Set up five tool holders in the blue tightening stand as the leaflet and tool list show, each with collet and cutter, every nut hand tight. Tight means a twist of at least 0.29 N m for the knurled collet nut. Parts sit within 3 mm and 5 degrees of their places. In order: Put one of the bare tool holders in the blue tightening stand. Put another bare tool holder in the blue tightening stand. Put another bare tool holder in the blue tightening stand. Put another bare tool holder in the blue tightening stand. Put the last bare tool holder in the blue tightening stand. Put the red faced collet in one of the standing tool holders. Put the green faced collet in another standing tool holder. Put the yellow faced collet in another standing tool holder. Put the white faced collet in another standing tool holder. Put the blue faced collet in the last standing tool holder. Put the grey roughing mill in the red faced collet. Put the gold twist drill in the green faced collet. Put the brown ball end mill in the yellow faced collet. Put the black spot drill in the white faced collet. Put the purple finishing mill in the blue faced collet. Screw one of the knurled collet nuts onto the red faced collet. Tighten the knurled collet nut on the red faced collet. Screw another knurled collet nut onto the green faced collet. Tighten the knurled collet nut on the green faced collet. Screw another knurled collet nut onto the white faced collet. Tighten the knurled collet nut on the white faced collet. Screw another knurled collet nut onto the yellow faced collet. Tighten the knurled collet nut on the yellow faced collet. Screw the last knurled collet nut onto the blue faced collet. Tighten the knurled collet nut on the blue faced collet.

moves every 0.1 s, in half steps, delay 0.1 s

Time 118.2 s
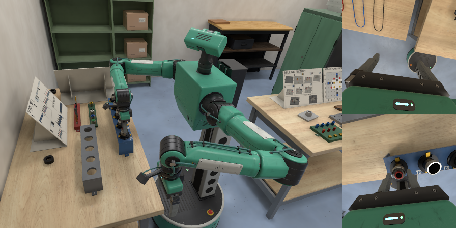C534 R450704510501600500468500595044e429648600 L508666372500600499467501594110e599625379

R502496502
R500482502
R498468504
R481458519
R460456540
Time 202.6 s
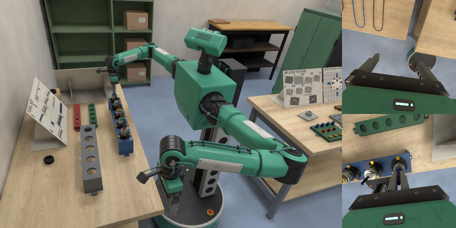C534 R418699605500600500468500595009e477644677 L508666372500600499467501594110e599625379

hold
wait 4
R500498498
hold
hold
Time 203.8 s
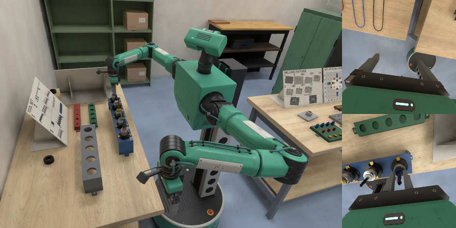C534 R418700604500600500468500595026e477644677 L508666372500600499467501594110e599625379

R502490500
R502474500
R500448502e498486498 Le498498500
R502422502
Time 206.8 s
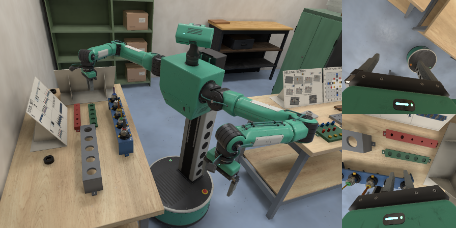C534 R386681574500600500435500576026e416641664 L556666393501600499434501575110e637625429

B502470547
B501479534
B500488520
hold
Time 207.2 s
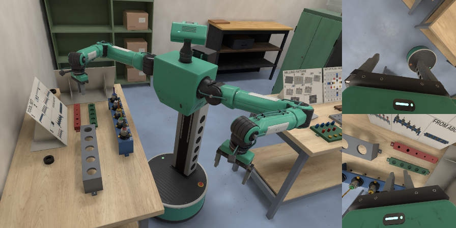C534 R378681562501600500426501567026e394641653 L570666403501600499425501566110e647626453

hold
hold
hold
hold
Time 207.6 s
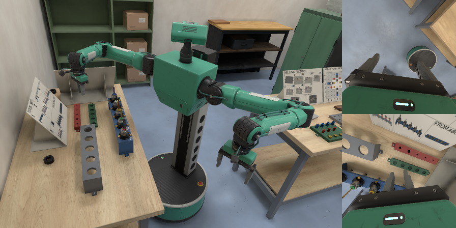C534 R378680561500600500425500567026e393641652 L571666403501600499425501566110e648626455

hold
hold
hold
R497502488500500500540
R492508470500502500540
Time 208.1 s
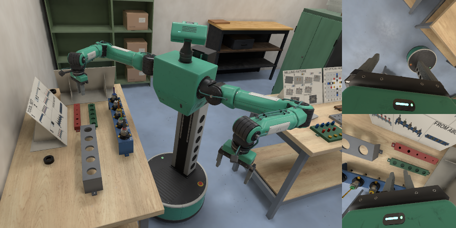C534 R378681561500600500425500567026e393641652 L571666403501600499425501566110e647625455

R485516441500502500528
R478520419500502500500
R475524407500504500500
R473524403
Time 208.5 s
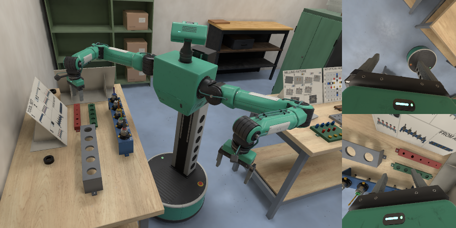C534 R375684549501600500426500568068e387641641 L571666404501600499425501566110e647625455

R473524403498504502500e473504403
R473524403e479504403
R473524403498504502500e485506401
R473526403e489504397
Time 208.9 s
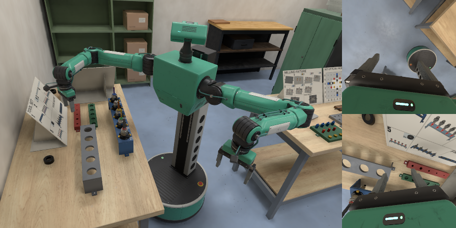C534 R369689528501600500428500570068e382643620 L571666403501600499425501566110e647626455

R473526403500504500500e495504394
R471524402e501508392
R471526404498504502500e507514392
R473530405498504502500
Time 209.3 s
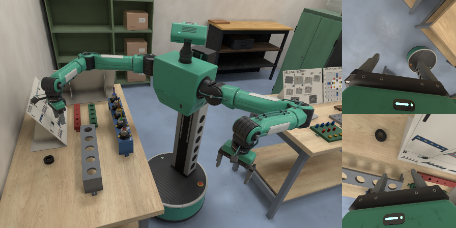C534 R362695506501600501430500571068e381644597 L571666403501600499425501566110e647626455

R475540409498504502500
R476554417
R480570429500504502500
R483584445
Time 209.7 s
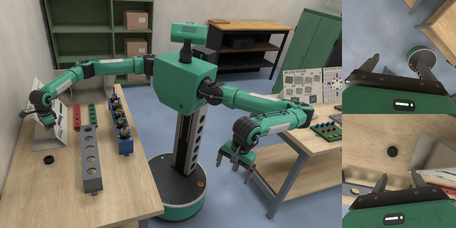C534 R357704486501600500432500573068e385648575 L571666403501600499425501566110e647626455

R488588465498504502500
R491586480
R494566494
R498542500
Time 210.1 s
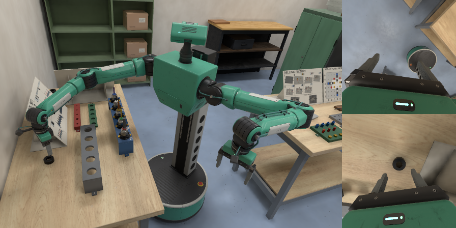C534 R354722477500600500434500575068e390656562 L571666403501600499425501566110e648626455

R500524502
R500514502500502500500
R500508504
hold
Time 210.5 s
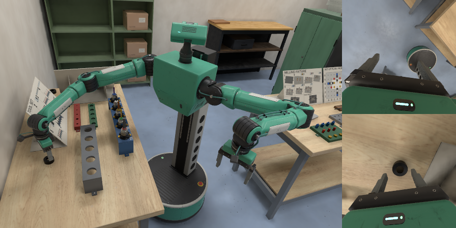C534 R354729477500600500434500575068e392660561 L571666403501600499425501566110e648626455

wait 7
R500498504
hold
hold
hold
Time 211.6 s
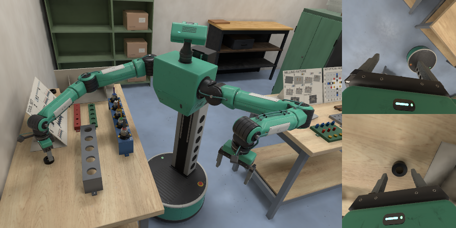C534 R354730477500600500434500575068e392660561 L571666403501600499425501566110e648626455

R498506504
R496516506498500500500
R496524504
R498526504
R500522502
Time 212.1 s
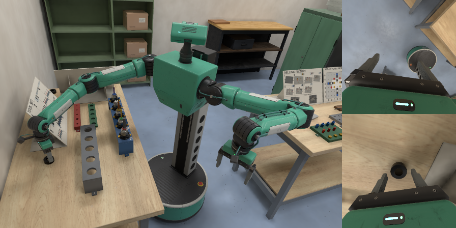C534 R353733477500600500434500576068e392662561 L571666403501600499425501566110e648626455

R502516502
hold
R500500504
R500498504500500500460
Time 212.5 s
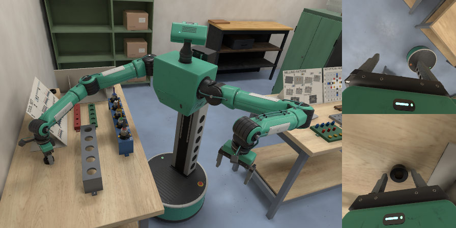C534 R353737477500600500434500575068e393664560 L571666403501600499425501566110e648626455

R500498504500500500460
R500498504500500500460
R500498504500500500490
R500498504500500500490
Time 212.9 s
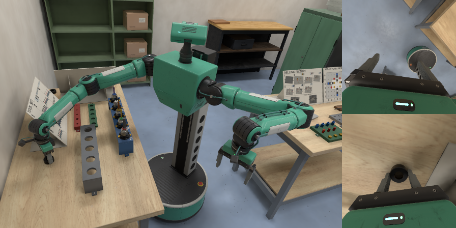C534 R353737477500600500434500575049e393664560 L571666403501600499425501566110e648626455

R500498502500500500490
hold
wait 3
R502480504
R504460504
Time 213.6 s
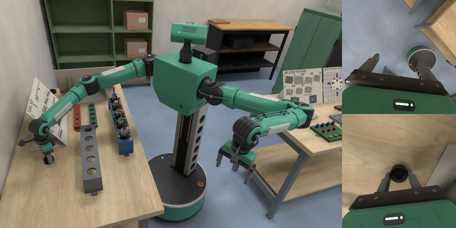C534 R353737477500600500434500575049e393664559 L571666403501600499425501566110e648626455

R516430509
R535412516
R559412525
R580426532500500500500
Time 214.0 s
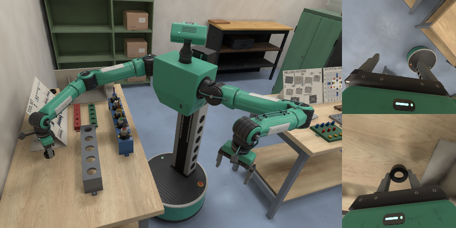C534 R356724478500600500434500575049e389657566 L571666403501600500425501566110e648626455

R590438535
R594442535
R598446537
R598446537
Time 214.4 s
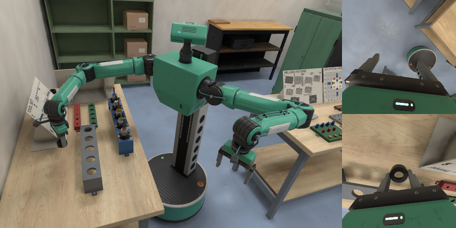C534 R375711485499600500434500575049e384651578 L571666403501600500425501566110e648626455

R598446537
R596448537
R596448537
R596446537e498476508
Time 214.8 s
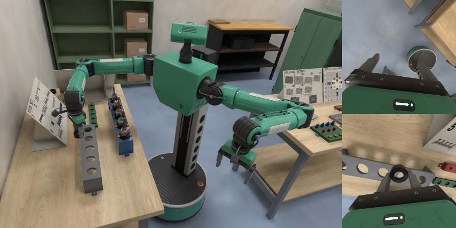C534 R395700492499600499434500575049e382647585 L571666403501600500425501566110e647626455

R596446535e498470500
R598446537e500476496
R598448537e503478488
R598448537
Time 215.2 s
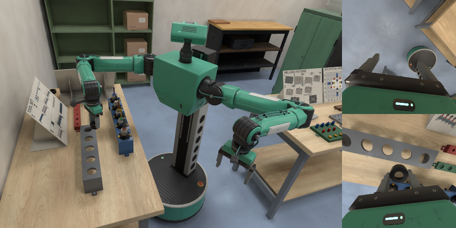C534 R416689499500600499434500576049e382642586 L571666403501600500425501566110e647626455

R596448535500500500500
R596448537
R596452537
R588462532
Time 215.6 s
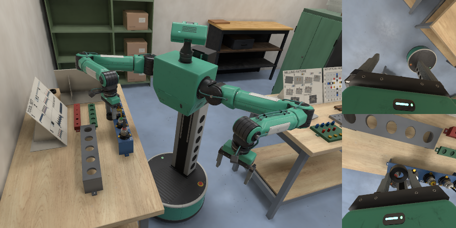C534 R436678506499600499435500576049e383636581 L571666403501600500425501566110e647626455

R561492523
R531520514
R512528507
R502516504
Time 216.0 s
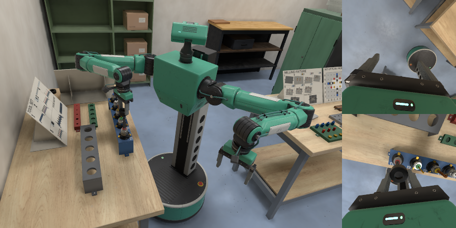C534 R450676511499600500435500576049e385635576 L571666403501600499425501566110e647626455

R500506502
R502502502
hold
hold
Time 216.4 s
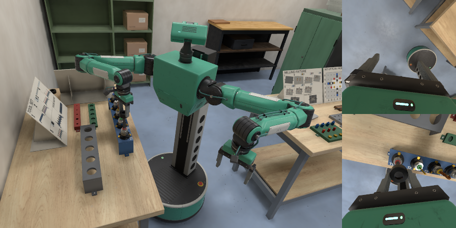C534 R450679511500600500434500576049e385636576 L571666403501600499425501566110e647626455

hold
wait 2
R498506498
R498518492
R500536494500500498500e500516496
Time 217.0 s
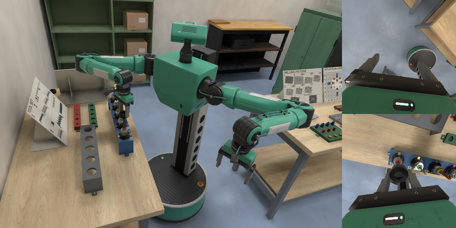C534 R450680510500600500434500576049e385637575 L571666403501600499425501566110e647626455

R500550500
R500556504
R500558504
R502554502
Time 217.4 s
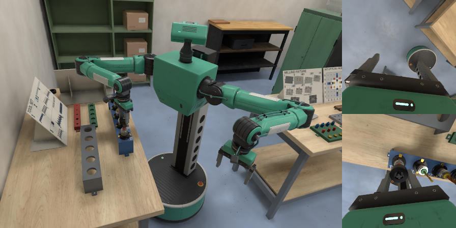C534 R450690509500600500435500576049e385642575 L571666403501600499425501566110e647626455

R500546502
R500532504
R500522504
R502516504
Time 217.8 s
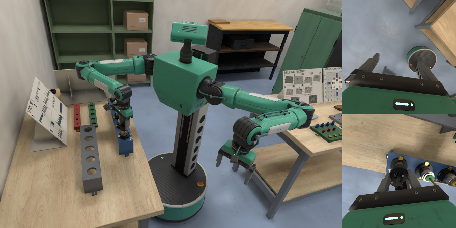C534 R450700509500600500434500576049e385648576 L571666403501600500425501566110e647626455

R500512502
R500506502
hold
hold
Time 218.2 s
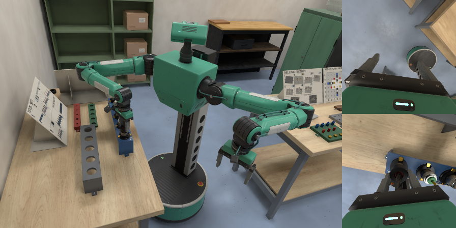C534 R450703509500600500434500576049e385649576 L571666403501600499425501566110e647626455

R500502502500544500500
R500502502500588500500e502502496
R500502504500606500500
R500502504500606500500
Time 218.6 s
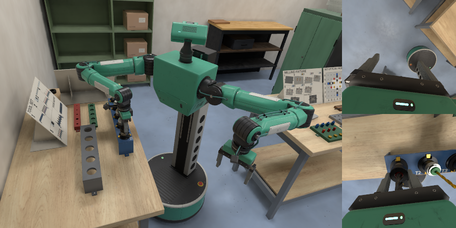C534 R450703509500600500470500595049e385650575 L571666403501600499425501566110e647626455

R500502504500608500500
R500502504500608500500
R500502504500608498500e500508502
R500502506500608498500
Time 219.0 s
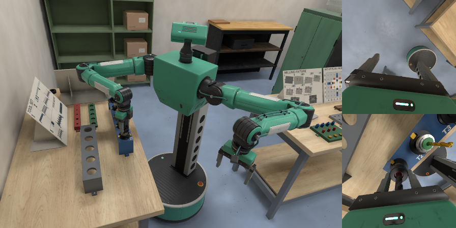C534 R450703509500600500547501588049e385651575 L571666403501600499425501566110e647626455

R500502506502606500500
R500502506502608500500
R500502506502608498500e500504500
R502502506500608498500
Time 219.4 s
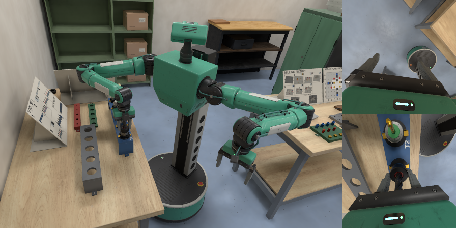C534 R450703509500600499596501529049e385653575 L571666403501600500425501566110e647626455

R502502506502608498500
R502502506502608498500
R502502506500608498500
R504502506500608498500
